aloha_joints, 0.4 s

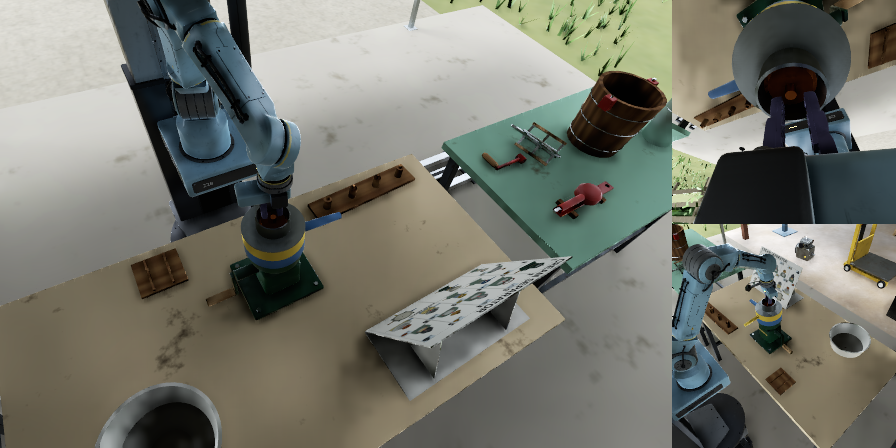R joints 18 24 27 100 -31 69 7, 542 18 298, 0 0 -100, -22 -98 0, 20. Torso joints 455. Base. Camera 1032 -191 973, -48 36 -80, 50 86 9
[0.308, 0.413, 0.463, 1.746, -0.542, 1.208, 0.117, 0.28, 0.455, 0.000, 0.000, 0.000]

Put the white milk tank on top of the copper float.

[0.335, 0.436, 0.453, 1.617, -0.625, 1.348, -0.089, 0.38, 0.455, 0.000, 0.000, 0.000]
